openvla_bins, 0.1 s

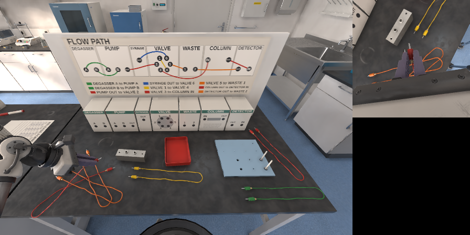R -325 169 548, 46 37 81, 62 52 -59, 11. Base. Head 0 41. Camera 659, 0 -75 -66

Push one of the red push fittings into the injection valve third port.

128 113 115 132 133 126 0 128 128 128 128 128
